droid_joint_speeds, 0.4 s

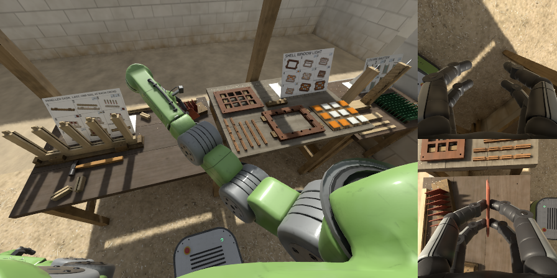R joints -29 50 39 19 90 144 -41, 645 -25 1054, 16 -49 -86, -99 -7 -15, 0, tips 19 -5 146, 18 9 146, -18 7 146, -18 -6 146. L joints 72 18 16 63 146 107 -60, 243 692 755, 5 14 -99, 70 70 13, 50, tips 18 33 147, 18 -33 146, -18 -33 146, -18 33 147. Torso joints 701. Base. Head -14 53. Camera 106 -15 1540, 59 -15 -80, -24 -97 0

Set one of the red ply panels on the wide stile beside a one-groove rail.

[-0.03, 0.49, -0.14, -0.11, 0.49, 0.47, 0.00, 1.00, 0.000, 0.000, 0.000, 0.000, 0.000, 0.000, 0.000, 0.000, 0.000, 0.000, 0.000, 0.000, 0.00, 0.00, 0.00, 0.00, 0.00, 0.00, 0.00, 0.60, 0.000, 0.000, 0.000, 0.000, 0.000, 0.000, 0.000, 0.000, 0.000, 0.000, 0.000, 0.000, 0.000, 0.000, 0.000, 0.000, 0.00, 0.00]
